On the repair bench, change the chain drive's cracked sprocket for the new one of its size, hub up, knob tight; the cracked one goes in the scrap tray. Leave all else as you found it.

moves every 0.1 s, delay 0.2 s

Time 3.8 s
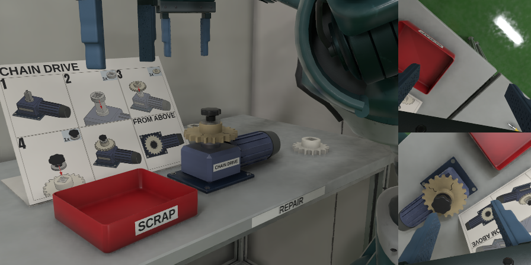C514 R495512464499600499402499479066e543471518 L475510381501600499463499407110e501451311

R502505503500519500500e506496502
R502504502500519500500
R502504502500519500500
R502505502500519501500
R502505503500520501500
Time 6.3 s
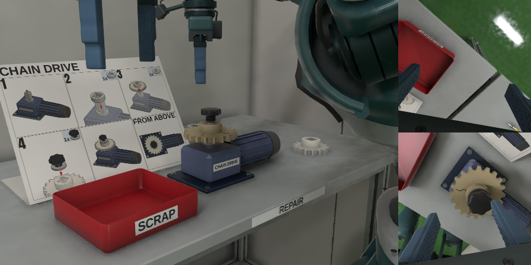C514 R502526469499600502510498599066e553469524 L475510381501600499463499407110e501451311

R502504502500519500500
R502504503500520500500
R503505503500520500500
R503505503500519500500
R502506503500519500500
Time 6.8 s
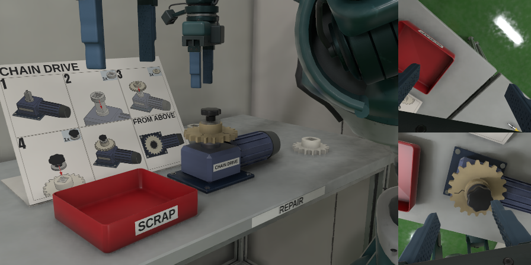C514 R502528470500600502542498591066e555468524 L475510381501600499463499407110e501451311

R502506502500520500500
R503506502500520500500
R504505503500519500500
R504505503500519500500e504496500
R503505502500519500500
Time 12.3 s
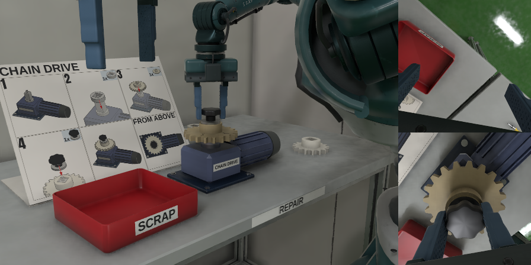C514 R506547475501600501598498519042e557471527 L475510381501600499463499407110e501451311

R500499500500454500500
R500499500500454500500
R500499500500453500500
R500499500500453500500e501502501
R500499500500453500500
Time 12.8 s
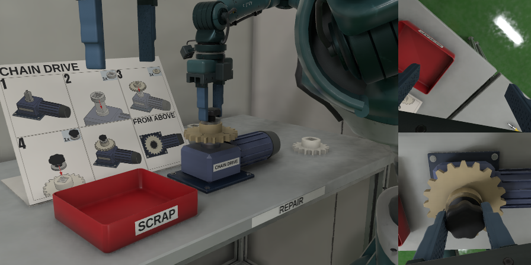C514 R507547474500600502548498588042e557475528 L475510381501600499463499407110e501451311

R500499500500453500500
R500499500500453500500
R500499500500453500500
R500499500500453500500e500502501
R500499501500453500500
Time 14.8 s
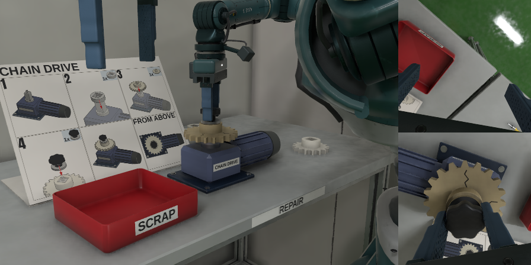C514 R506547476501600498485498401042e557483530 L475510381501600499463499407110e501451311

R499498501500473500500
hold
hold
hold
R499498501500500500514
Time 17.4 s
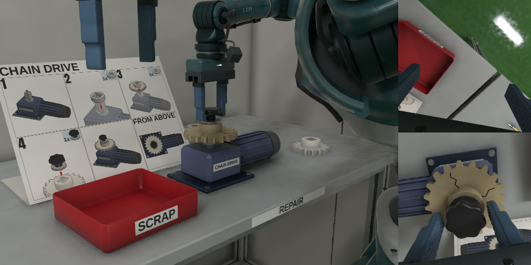C514 R507547477499600498416498446056e557481530 L475510381501600499463499407110e501451311

R500500500500556500500
R500500500500555500500
R500500500500556500500e500494498
R500500500500556500500
R500500500500556500500
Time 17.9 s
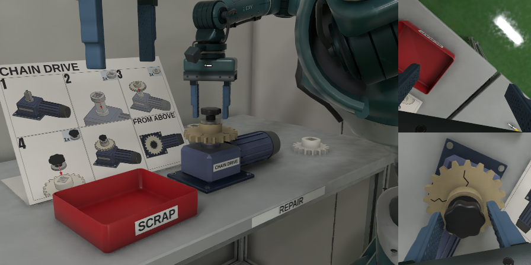C514 R507546476498600500411499545056e558478529 L475510381501600499463499407110e501451311

R500500500500556500500
R500500500500555500500e500491497
R500500500500555500500
R500499500500555500500
R501500500500556500500
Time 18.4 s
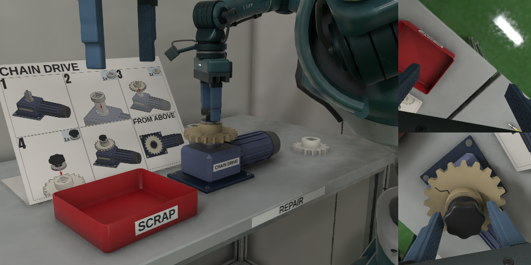C514 R507546475499600501493499600056e558475528 L475510381501600499463499407110e501451311

R500500500500556500500
R500500500500556500500e499492496
R500500500500555499500
R500500500500556500500
R500500500500556500500e500492497
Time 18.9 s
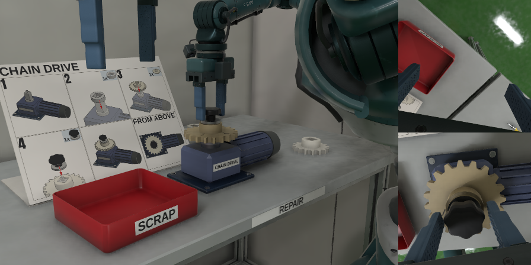C514 R506546474500600502582499557056e558472527 L475510381501600499463499407110e501451311

R500500499500556500500
R500500499500552500500
R500500500500532500500
R500500501500512500500
hold
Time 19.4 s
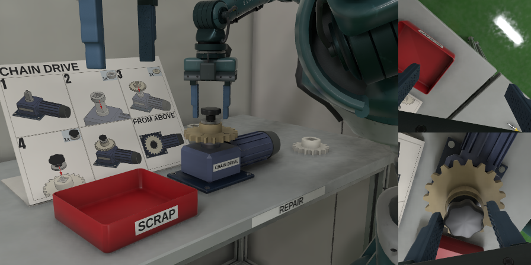C514 R505546475502600500593499464056e557469526 L475510381501600499463499407110e501451311

hold
R500500500500500500460
R500500500500500500460
R500500500500500500460
R500500500500500500460
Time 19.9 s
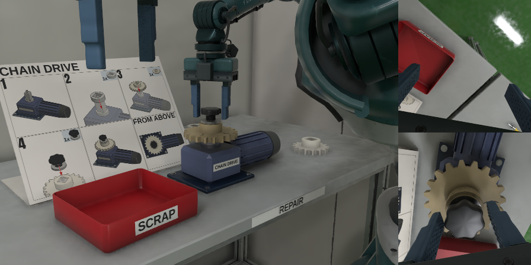C514 R505546475502600500591499460050e558469526 L475510381501600499463499407110e501451311

R500500500500500500490
R500500500500500500490
R500500500500500500490
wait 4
R500500500500479500500
R500500500500457500500e499505501
R500500500500449500500
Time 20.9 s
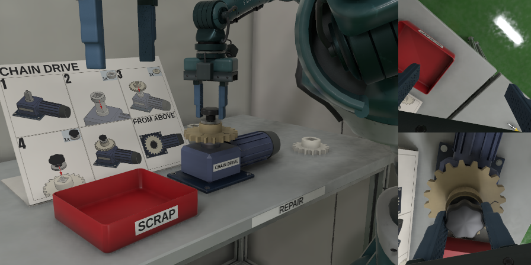C514 R505546475501600501596499471042e558470526 L475510381501600499463499407110e501451311

R499500500500448500500
R499500500500448500500e499505501
R500500500500449500500
R500499500500449500500
R500499500500448500500
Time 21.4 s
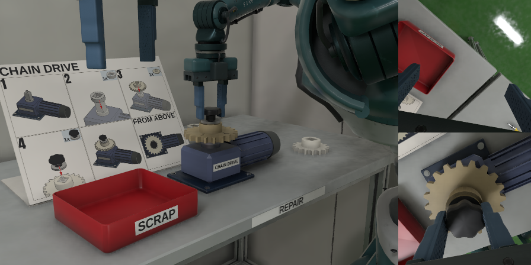C514 R506546474500600502579499561042e558473527 L475510381501600499463499407110e501451311

R500499500500448500500e499504501
R499499500500448500500
R500499500500448500500
R500499500500448500500
R500499500500449500500e500503501
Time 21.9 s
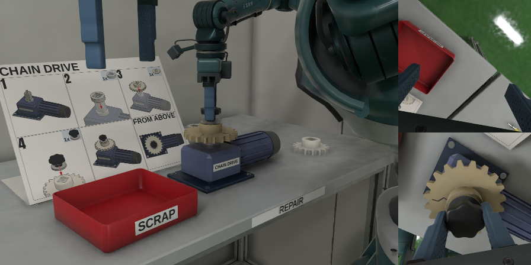C514 R507546475499600501494499600042e557476529 L475510381501600499463499407110e501451311

R500499500500449500500
R500499500500448500500
R500498500500448500500e500503501
R500498500500448500500
R500498500500449500500
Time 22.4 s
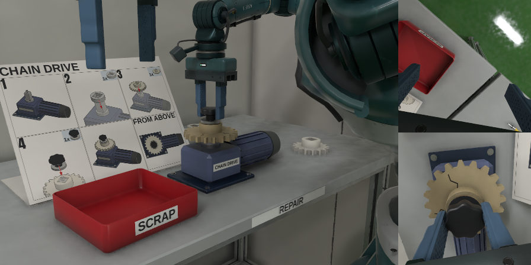C514 R508546476499600500415499553042e557479529 L475510381501600499463499407110e501451311

R500498500500448500500e500504501
R500498500500448500500
R500498500500448500500e501502501
R500498500500448500500
R500498500500448500500
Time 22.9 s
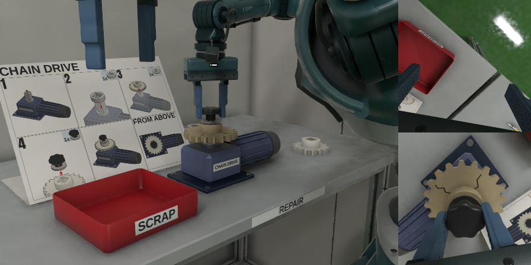C514 R507546477499600499408499461042e557481530 L475510381501600499463500407110e501451311

R500498500500449500500e501503502
R500498500500449500500
R500498500500448500500e501501501
R500498500500448500500
R500498500500452500500
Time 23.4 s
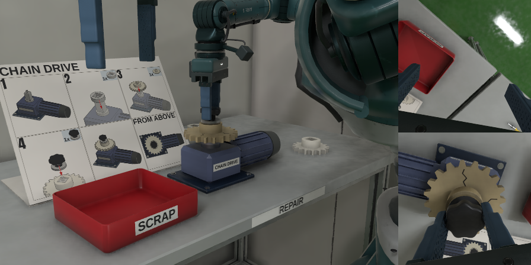C514 R506546476501600499480499402042e557483530 L475510381501600499463499407110e501451311

R500498500500470500500
R500498500500489500500
hold
hold
R500499500500500500514
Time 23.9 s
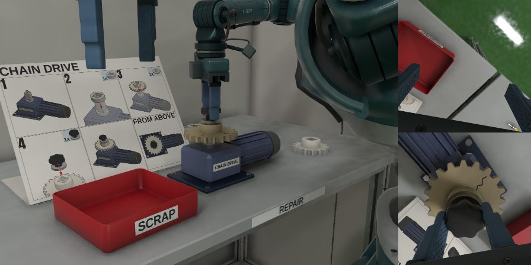C514 R505546476501600499526499403042e557484530 L475510381501600499463499407110e501451311

R500500500
hold
hold
hold
hold
hold
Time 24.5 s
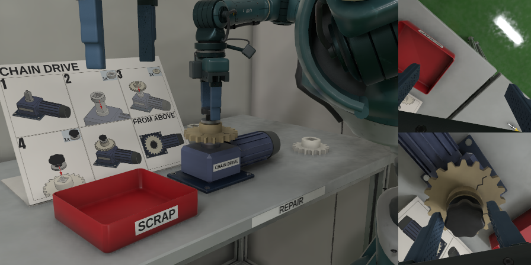C514 R505546476501600499526499403056e557484530 L475510381501600499463499407110e501451311

hold
R500500500500523500500e500496499
R500500500500546500500
R500500500500555500500
R500500500500556500500e501495500
R500499500500556500500
R500499500500555500500
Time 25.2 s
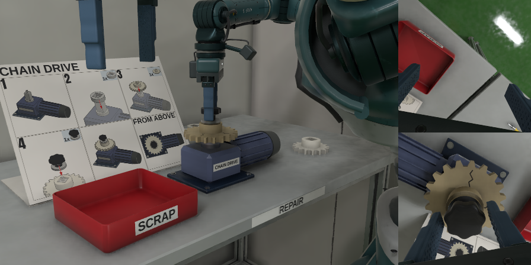C514 R506546477500600499463499407056e557483530 L475510381501600499463499407110e501451311

R500501500500555500500e500496499
R500500500500556500500
R500499500500556501500e501495499
R500500500500556501500
R500500500500556500500e501494499
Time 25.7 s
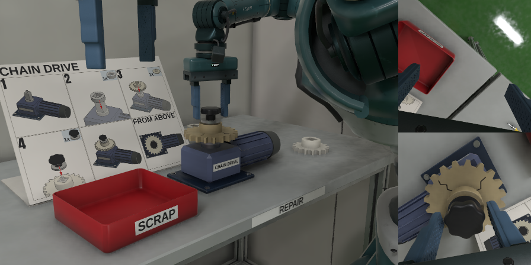C514 R507546476499600499401499485056e557480530 L475510381501600499463499407110e501451311

R500500500500555500500
R500500500500555500500
R500500500500556500500e501494499
R500500500500556500500
R500500500500556500500
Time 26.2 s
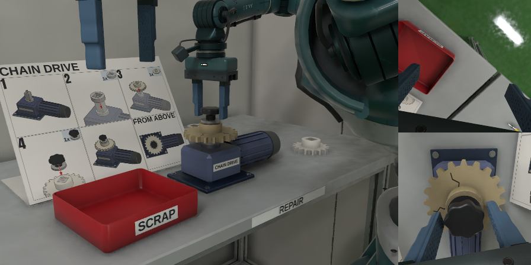C514 R508546475499600501436498577056e557478529 L475510381501600499463500407110e501451311

R500501500500556500500e500493498
R500500500500556500500
R500499500500556500500
R500500500500555500500
R500500500500555500500e500492497
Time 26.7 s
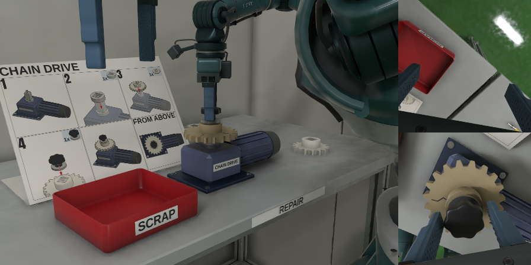C514 R507546474500600502544499590056e558475528 L475510381501600499463499407110e501451311

R500500500500555500500
R500500500500555500500
R500501500500556500500
R501501500500556500500e500491496
R501500500500552500500
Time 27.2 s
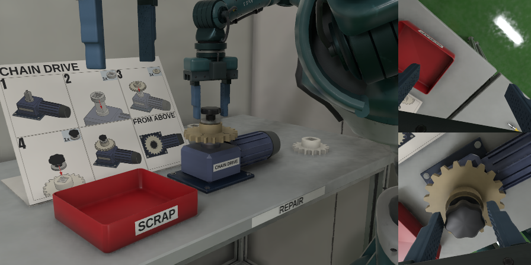C514 R506546475501600501600499509056e558472527 L475510381501600499463499407110e501451311

R500499500500533500500
hold
R500500500500502500500
hold
hold
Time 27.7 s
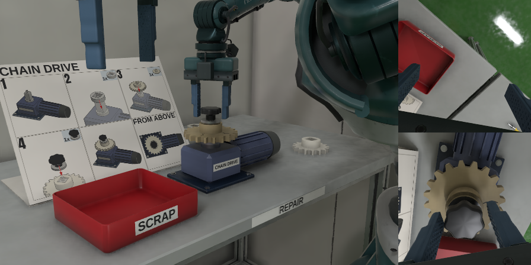C514 R506546475501600500592499460056e558469526 L475510381501600499463499407110e501451311

R500500500500499500460
R500500500500500500460
R500500500500500500460
R500500500500500500460
R500500500500500499490
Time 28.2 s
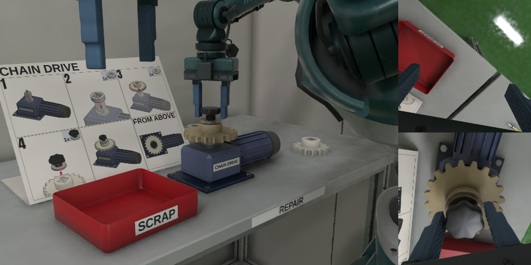C514 R505546475501600500591499459043e558469526 L475510381501600499463499407110e501451311

R500500500500500499490
R500500500500500500490
hold
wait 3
R500500500500479500500
R500500500500457500500
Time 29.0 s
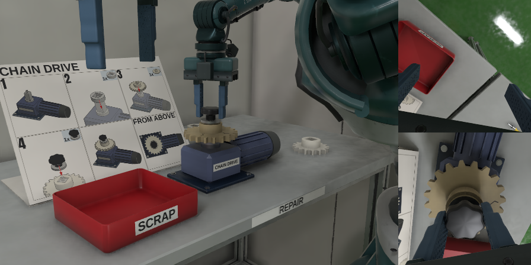C514 R505546475501600500591499460042e558469526 L475510381501600499463499407110e501451311

R500499499500449500500e499505501
R500499499500449500500
R500499499500448500500
R500499500500448500500
R500499500500448500500e500504501
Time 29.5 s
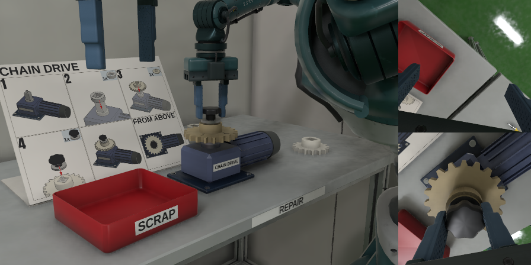C514 R506546474501600501589499545042e558473527 L475510381501600499463499407110e501451311

R500499500500448500500
R500499500500448500500
R501499500500449500500
R501498500500448500500e500503501
R501498500500448500500
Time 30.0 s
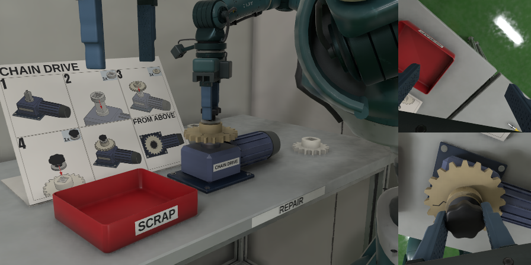C514 R507546475499600501514499599042e558476528 L475510381501600499463499407110e501451311

R500498500500448500500
R500498500500449500500
R501498501500448500500e501502501
R501498501500448500500
R501497500500448500500
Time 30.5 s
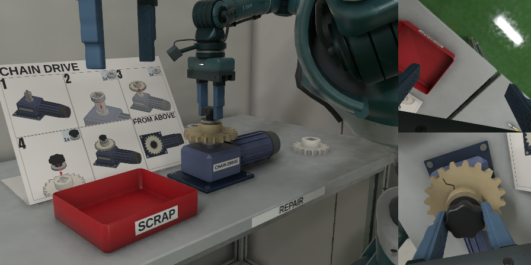C514 R508546475499600500427499569042e557478529 L475510381501600499463499407110e501451311

R500497500500448500500
R500497500500448500500e500502501
R500497501500448500500
R500497501500448500500
R500497501500448500500e501501501
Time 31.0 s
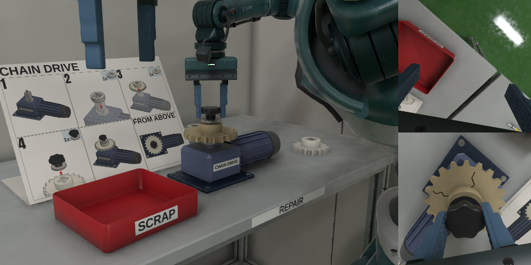C514 R507546476499600499402499479042e557481530 L475510381501600499463499407110e501451311

R500497500500449500500
R500496500500449500500
R500496500500448500500
R499496500500448500500e501501501
R499496500500449500500e500499500
